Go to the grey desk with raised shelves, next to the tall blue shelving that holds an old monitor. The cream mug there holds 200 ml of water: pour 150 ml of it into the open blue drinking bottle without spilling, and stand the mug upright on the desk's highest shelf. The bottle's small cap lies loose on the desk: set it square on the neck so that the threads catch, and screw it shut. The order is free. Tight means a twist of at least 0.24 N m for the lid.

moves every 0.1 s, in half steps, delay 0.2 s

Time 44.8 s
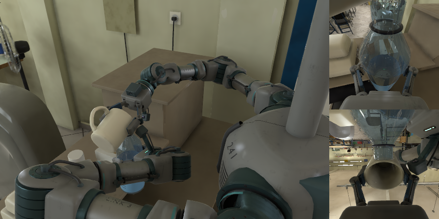C532 R465604397455529416588501453078e554603487 L468640409430535562567502574076e444597331

hold
hold
hold
hold
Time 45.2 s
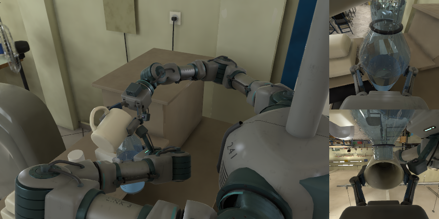C532 R465604397455529416588501453078e554603487 L468640409430535562567502574076e444597331

hold
hold
hold
hold
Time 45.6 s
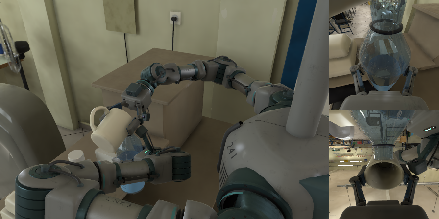C532 R465604397455529416588501453078e554603487 L468640409430535562567502574076e444597331

hold
hold
hold
hold
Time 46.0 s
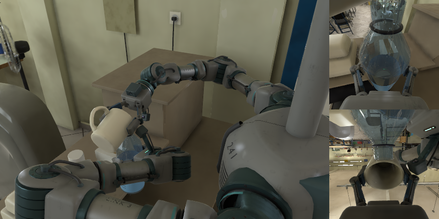C532 R465604397455529416588501453078e554603487 L468640409430535562567502574076e444597331

hold
hold
hold
hold
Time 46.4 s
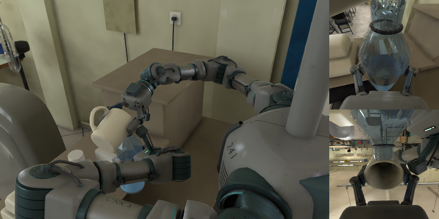C532 R465604397455529416588501453078e554603487 L468640409430535562567502574076e444597331

R504500495
R504498495502500496500
R503498493507498496500
R500496493510500494500
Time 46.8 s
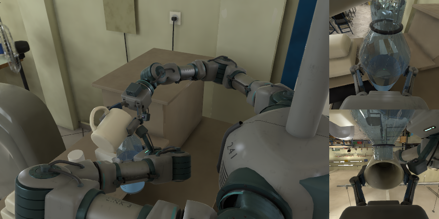C532 R465604397455529416588501453078e554603487 L468640409430535562567501574076e444597331

R499496491516500492500
R499494491518500491500
R498490489520500490500e480446487
R498490489521502489500e478444483
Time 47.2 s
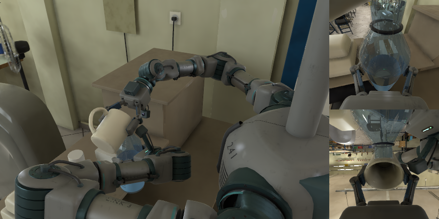C532 R465604396457538418589500454078e552598486 L468639409430535562567501574076e444597331

R498492489522502491500
R498494489522500491500
R498494489523500488500
R498496489521500489500
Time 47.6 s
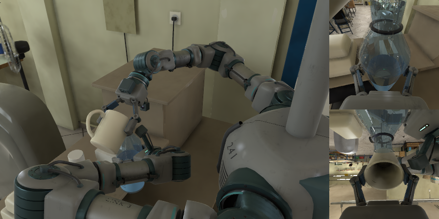C532 R464603395460552425588500453078e548586483 L467639409430535563567501574076e444597331

R498498489521500489500
R499498491521500489500
R499494491522500491500
R499488491522500491500
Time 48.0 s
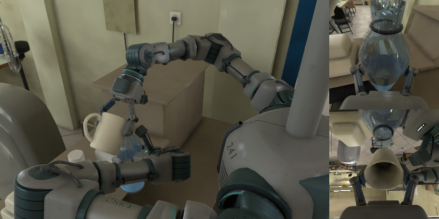C532 R463603393466567435589500454078e542577478 L467639409430535563567501574076e444597331

R499480491521500489500
R501472490521502489500
R501462494522502491500
R503456498522500491500
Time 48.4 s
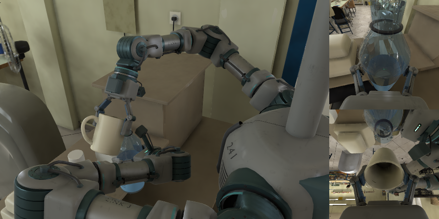C532 R462602392473582449589500454078e537569471 L467639409430535563567501574076e444597331

R508456505523500488500
R512458516523500488500
R519464530523500488500e502464473
R527470542523500488500
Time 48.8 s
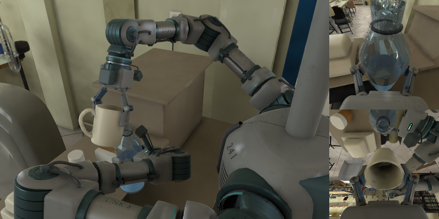C532 R462594392481591464589500454078e533559461 L467639409430535563567501574076e444597331

R531478556522500491500
R534484569521500489500
R531490575518498491500
R529496579515496493500
